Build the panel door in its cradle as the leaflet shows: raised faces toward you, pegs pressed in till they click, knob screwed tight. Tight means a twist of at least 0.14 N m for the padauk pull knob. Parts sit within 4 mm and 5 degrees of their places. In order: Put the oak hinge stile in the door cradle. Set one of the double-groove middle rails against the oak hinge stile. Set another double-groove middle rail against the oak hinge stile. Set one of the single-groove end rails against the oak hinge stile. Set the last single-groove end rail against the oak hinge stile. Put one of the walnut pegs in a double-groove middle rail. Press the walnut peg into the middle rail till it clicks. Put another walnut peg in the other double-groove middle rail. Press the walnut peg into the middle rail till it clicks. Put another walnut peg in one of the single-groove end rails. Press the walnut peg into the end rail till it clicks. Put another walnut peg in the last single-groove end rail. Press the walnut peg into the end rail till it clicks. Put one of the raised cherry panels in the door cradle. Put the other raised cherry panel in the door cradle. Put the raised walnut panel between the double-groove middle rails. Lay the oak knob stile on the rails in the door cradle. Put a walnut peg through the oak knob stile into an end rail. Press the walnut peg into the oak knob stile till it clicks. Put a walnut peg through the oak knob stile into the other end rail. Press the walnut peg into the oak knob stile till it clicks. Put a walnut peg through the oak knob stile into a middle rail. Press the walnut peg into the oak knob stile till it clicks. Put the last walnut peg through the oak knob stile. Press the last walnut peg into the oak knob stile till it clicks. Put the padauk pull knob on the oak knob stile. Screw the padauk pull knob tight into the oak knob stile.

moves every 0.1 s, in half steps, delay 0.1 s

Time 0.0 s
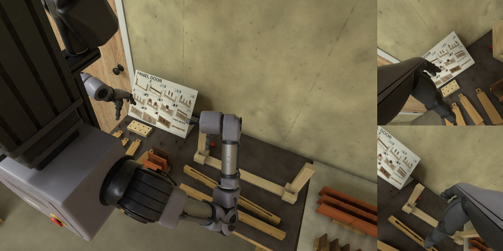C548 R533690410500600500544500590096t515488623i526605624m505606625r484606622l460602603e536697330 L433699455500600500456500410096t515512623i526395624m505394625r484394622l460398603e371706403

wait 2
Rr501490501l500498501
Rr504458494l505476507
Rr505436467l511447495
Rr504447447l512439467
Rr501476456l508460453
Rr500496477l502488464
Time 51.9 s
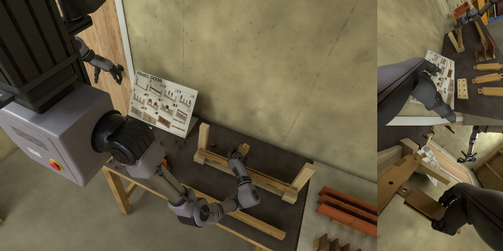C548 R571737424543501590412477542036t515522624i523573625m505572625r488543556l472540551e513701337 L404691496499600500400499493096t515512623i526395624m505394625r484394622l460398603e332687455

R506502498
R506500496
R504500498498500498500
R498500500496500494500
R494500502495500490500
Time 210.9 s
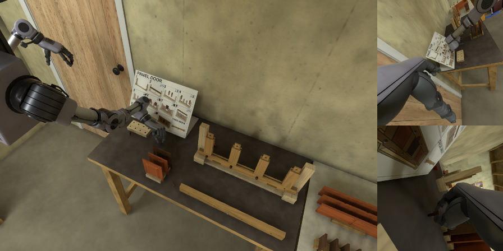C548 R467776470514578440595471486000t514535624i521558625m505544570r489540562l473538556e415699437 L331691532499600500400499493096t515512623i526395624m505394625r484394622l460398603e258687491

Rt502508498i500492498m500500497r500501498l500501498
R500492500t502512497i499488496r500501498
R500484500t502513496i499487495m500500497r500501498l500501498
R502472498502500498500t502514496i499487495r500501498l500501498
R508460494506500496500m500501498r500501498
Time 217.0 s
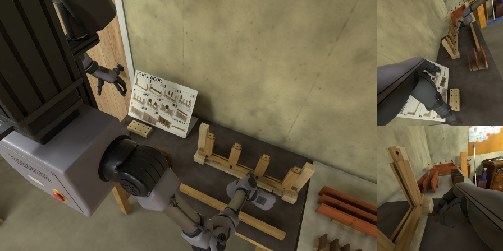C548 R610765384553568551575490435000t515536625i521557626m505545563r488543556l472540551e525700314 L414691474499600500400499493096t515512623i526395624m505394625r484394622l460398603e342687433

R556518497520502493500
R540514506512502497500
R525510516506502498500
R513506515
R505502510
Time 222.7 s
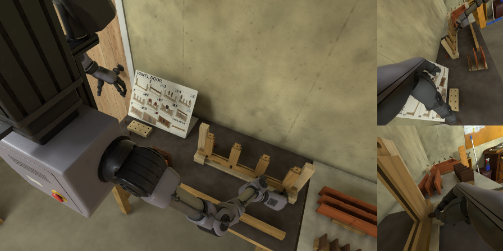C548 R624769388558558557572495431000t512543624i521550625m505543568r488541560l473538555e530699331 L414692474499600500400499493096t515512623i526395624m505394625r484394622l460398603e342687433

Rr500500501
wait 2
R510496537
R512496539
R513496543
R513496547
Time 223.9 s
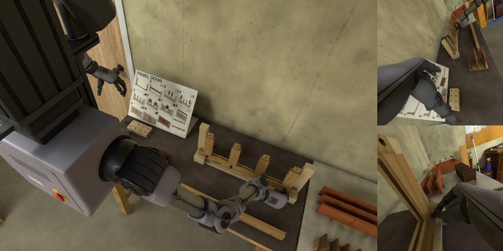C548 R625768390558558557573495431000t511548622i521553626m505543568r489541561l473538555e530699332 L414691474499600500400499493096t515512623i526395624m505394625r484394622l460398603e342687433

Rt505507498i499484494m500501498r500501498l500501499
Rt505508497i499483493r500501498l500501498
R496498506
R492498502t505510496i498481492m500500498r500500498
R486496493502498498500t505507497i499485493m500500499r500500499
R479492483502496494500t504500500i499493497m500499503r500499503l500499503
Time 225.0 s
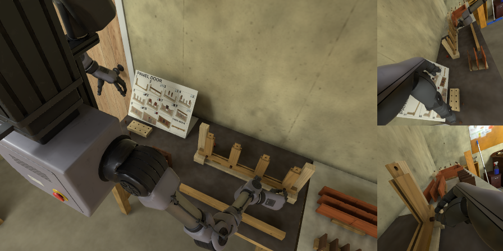C548 R619759387559550563577487438000t514538624i521556626m505544572r489540565l473537559e526700317 L414691474499600500400499493096t515512623i526395624m505394625r484394622l460398603e342687433

R468412526502478466500
R468414528502480468500i500502500
R468412534504480468500
R466412538504480468500
R465414542502480468500
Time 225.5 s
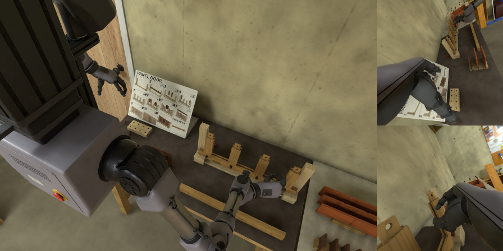C548 R610735395558532575580463453009t515529624i522564625m505544574r489540566l473537559e524699306 L414691474499600500400499493096t515512623i526395624m505394625r484394622l460398603e342687433

R465416548502480470500
R467418554502480470500
R466422560504480470500
R464426566504482472500
R464428570502482472500
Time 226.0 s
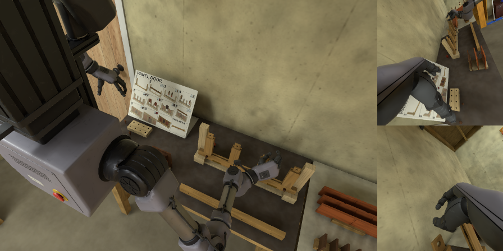C548 R600712409550516585574442467009t515529624i522564626m505544574r489540566l473537559e522699306 L414691474499600500400499493096t515512623i526395624m505394625r484394622l460398603e342687433

R466428572502482472500
R468428572502482474500
R470432572501484476500
R472438566501486478500
R475448557501488482500
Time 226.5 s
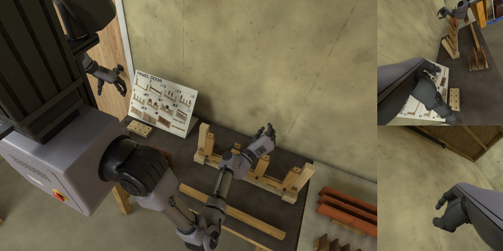C548 R590691429538504592562425478009t515529624i522564626m505544574r489540566l473537559e519705319 L414691474499600500400499493096t515512623i526395624m505394625r484394622l460398603e342687433

R481460543501490486500
R488474527502494492500
R493486514502496496500
R498496504500498498500
hold
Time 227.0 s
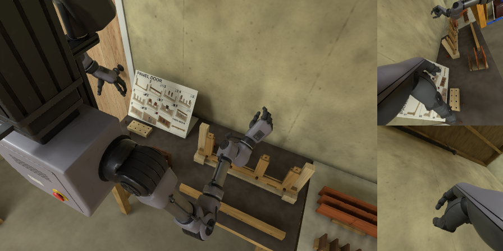C548 R586682440531500595555419482009t515529624i522564626m505544574r489540566l473537559e517707329 L414691474499600500400499493096t515512623i526395624m505394625r484394622l460398603e342687433

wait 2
Rt500498501i500503501m500500501
Rt500489502i501514502m500501513
Rt500475502i503528502m500512534
Rt500465499i503532499m500542547
Rt501469497i503528497m500555537
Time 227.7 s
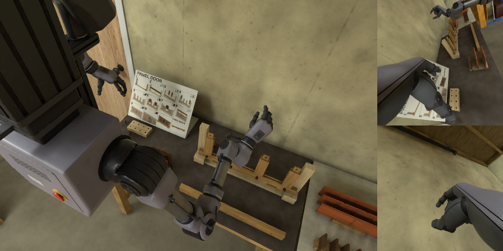C548 R586682440531500595555418482027t514519626i523577628m505544589r489540566l473537559e517707329 L414691474499600500400499493096t515512623i526395624m505394625r484394622l460398603e342687433

Rm500550517
Rm500526502
Rm500512499
Ri500501500
R498502502498498500500
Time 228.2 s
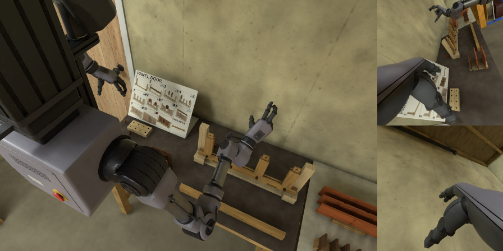C548 R586682440531500595555418482096t515488623i526605624m505604625r489540566l473537559e517707329 L414691474499600500400499493096t515512623i526395624m505394625r484394622l460398603e342687433

R491510512494494502500
R483522523486486501500
R470536534476476503500
R456552539468468504500
R443564541462462504500
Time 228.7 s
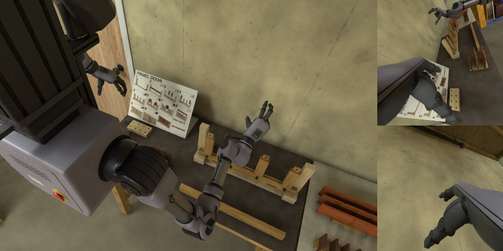C548 R582687445521510597557418497096t515488623i526605625m505607625r489540566l473537559e517707329 L414691474499600500400499493096t515512623i526395624m505394625r484394622l460398603e342687433

R436570532460460506500
R433572522460458506500
R435568510462460504500
R444556503468466502500
R456542497476474503500
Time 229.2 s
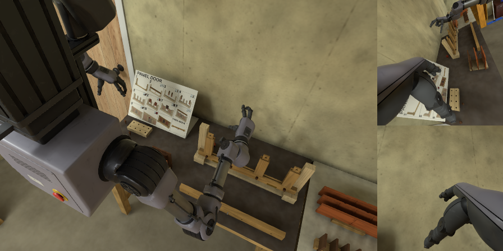C548 R563706452485544589553428545096t515488623i526605625m505607625r489540566l473537559e518706328 L414691474499600500400499493096t515512623i526395624m505394625r484394622l460398603e342687433

R472526496484484501500
R490510497492492502500
R498502500
hold
hold
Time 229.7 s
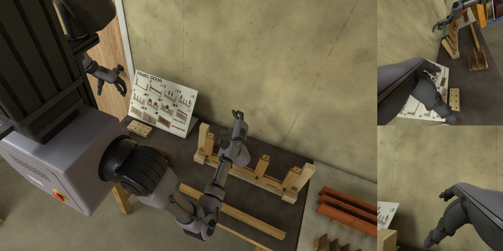C548 R557713452473555580547435560096t515488623i526605625m505607625r489540566l473537559e518706328 L414691474499600500400499493096t515512623i526395624m505394625r484394622l460398603e342687433

R498502496498500498500
R494504492494500498500t500501500i500498500m500497500
R487510481488502495500t500504501i499495501m500494500
R482516473484502493500t500508501i499492500m500491500
R474524462479502491500t499510501i499492499m500490500
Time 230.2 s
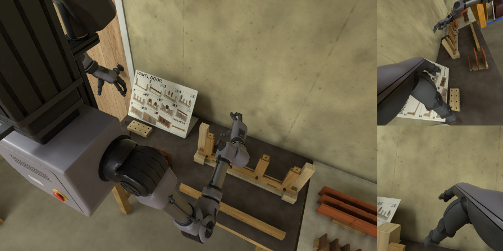C548 R554715448476562575545439565092t516492624i525598627m505601625r489540566l473537559e515707325 L414691474499600500400499493096t515512623i526395624m505394625r484394622l460398603e342687433

R471526456473502488500t499511500m500489500
R467530452469502488500t500511500i499494499m500489500
R465532448467502488500t500511500i499493500m500489500
R463534446465504486500t500511500i499490500m500489500
R463534446465504486500t500511500i499489500m500489500
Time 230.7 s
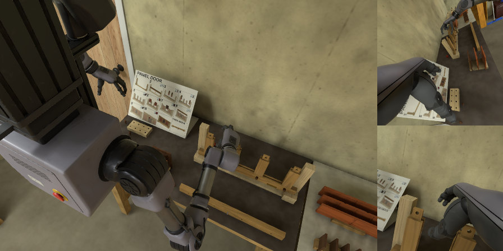C548 R546723435485581557542453578064t515507624i524588625m505586625r489540566l473537559e508710318 L414691474499600500400499493096t515512623i526395624m505394625r484394622l460398603e342687433

R465532450467502488500t500511500i499489500m500488500
R472526458473500490500t500510500i499489500m500488500
R480518471480500493500t500509500i499489500m500489500
R489512483488500495500t500509500i499490500m500496500
R496506494494500498500t500503500i500495500m500496500
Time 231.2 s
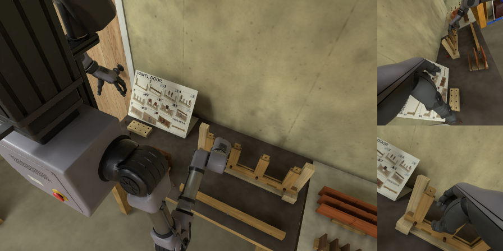C548 R539731423494593535540470587032t515522624i523570625m505568625r489540566l473537559e496712315 L414691474499600500400499493096t515512623i526395624m505394625r484394622l460398603e342687433

R498502498t500503500i500497500
Rm500499500
Rt501508498i500496499m500497499r500501499l500500499
Rt500502500i500499500m500499500r500501500l500501500
Rt500505499i500498500m500498500 B498507500
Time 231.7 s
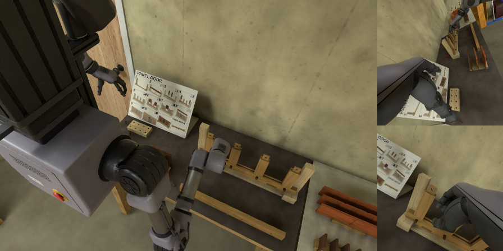C548 R539731422494594534540471587021t516529624i522565625m505565625r489540565l473537559e494713316 L414691474499600500400499493096t515512623i526395624m505394625r484394622l460398603e342687433

Rt499498501i500501501m500501501r500500501l500500501 B496518500
Ri500501500 B493531499
B490542499
Rt500499500 B487551499
B486556499
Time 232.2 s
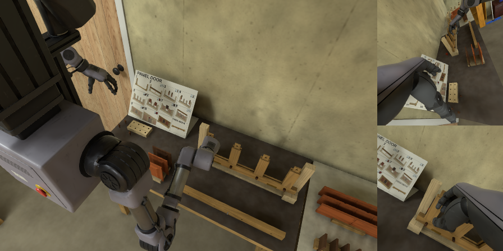C548 R524731425494594534540471587022t515528624i522565625m505565625r489540566l473538560e482713318 L400691478499600500400499493096t515512623i526395624m505394625r484394622l460398603e330687436

B486559499
B486561499
B486558499
B487553499
B489543499
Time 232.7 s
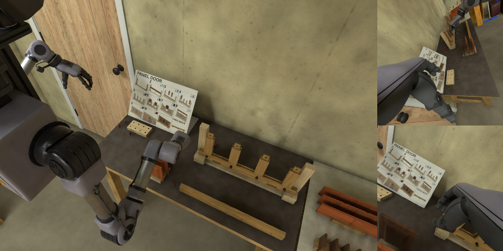C548 R488732433494594534540471587022t515528624i522566625m505565625r489540566l473538560e444713327 L364691486499600500400499494096t515512623i526395624m505394625r484394622l460398603e292687444

B492533499
B495522499
B498511500
hold
hold
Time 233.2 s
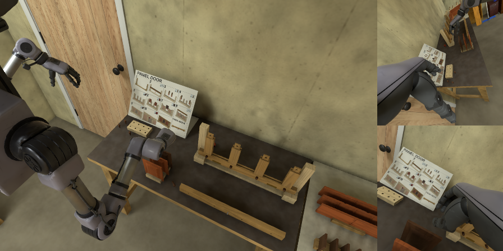C548 R478731435495594534540471587022t515528624i522566625m505565625r489540566l473538560e433713329 L354691488499600500400499494096t515512623i526395624m505394625r484394622l460398603e281687447

hold
hold
hold
hold
R494504496496500500500
R489508487492500498500
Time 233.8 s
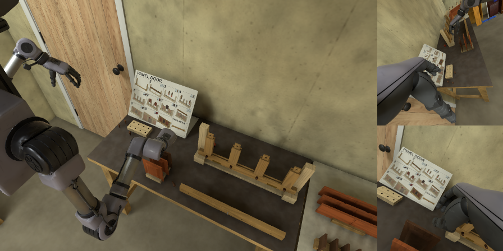C548 R479731435495594534540471587022t515528624i522566625m505565625r489540566l473538560e433713329 L355691488499600500400499494096t515512623i526395624m505394625r484394622l460398603e282687447

R479516477484500493500
R472524466479502491500
R468526464475502490500
R472524464475502490500
R480518471480500493500
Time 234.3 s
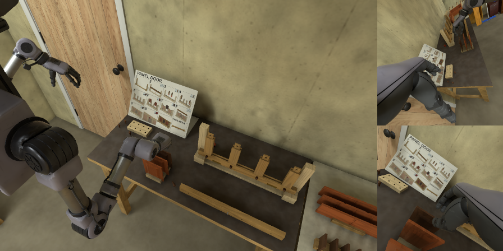C548 R473736428501598519540483590022t515528624i522566625m505565625r489540566l473538560e421714331 L354691488499600500400499494096t515512623i526395624m505394625r484394622l460398603e282687447

R487512481488500497500
R496506492494500498500
R498502500
R500500500498500500500
hold
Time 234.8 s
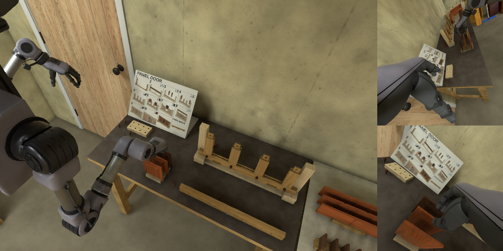C548 R470739423504600509539490591022t515528624i522566625m505565625r489540566l473538560e414715333 L354691488499600500400499494096t515512623i526395624m505394625r484394622l460398603e282687447

hold
R500506502
R500512502502502500500
R498520502
R498528502
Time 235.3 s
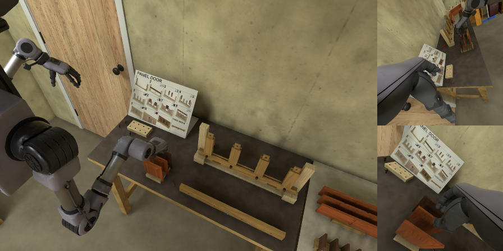C548 R470741423504600508540491591022t515528624i522566625m505565625r489540566l473538560e414715333 L354691488499600500400499494096t515512623i526395624m505394625r484394622l460398603e282687447

R500530502
R500526500
R500518500
R498512500
R500506500
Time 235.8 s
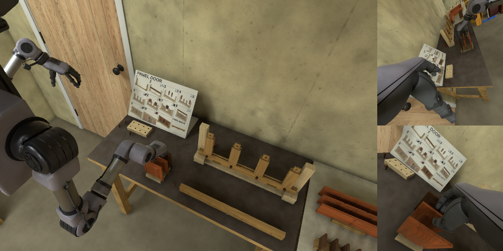C548 R470747423504600509540490591022t515528624i522566625m505565625r489540566l473538560e412714332 L354691488499600500400499494096t515512623i526395624m505394625r484394622l460398603e282687447

hold
R500500500
Rt500502500i500499500m500498500
Rt500505500i500496500m500495500
Rm500495500
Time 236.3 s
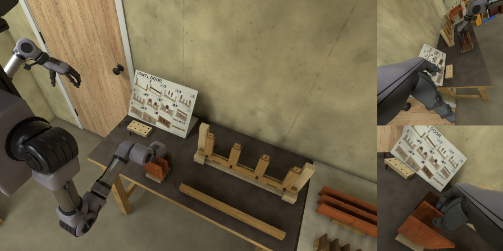C548 R469748423504600509540490591019t515530624i522565625m505564626r489540566l473538560e412714332 L354691488499600500400499494096t515512623i526395624m505394625r484394622l460398603e282687447

Rt500504500i500496500m500494500
Rt500504500i500496500m500494500
Rt500504500i500496500m500494500
Rt500504500i500495500m500494500
Rt500504500i500495500m500494500
